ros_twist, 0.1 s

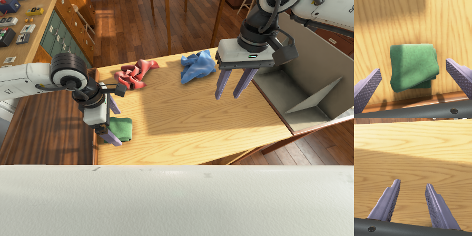R 420 -160 178, 0 0 -100, -8 100 0, 49. L 365 228 54, 0 0 -100, -97 -24 0, 127. Base. Head 0 60. Camera 137 0 513, 50 0 -87, 0 -100 0

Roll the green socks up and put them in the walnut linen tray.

right_twist: {linear: {x: 0.000, y: 0.000, z: 0.000}, angular: {x: 0.00, y: 0.00, z: 0.00}}
right_gripper: {position: 0.049}
left_twist: {linear: {x: -0.008, y: -0.004, z: -0.103}, angular: {x: 0.00, y: 0.00, z: 0.00}}
left_gripper: {position: 0.120}
cmd_vel: {linear: {x: 0.000, y: 0.000}, angular: {z: 0.00}}
head: {pan: 0.00, tilt: 0.00}
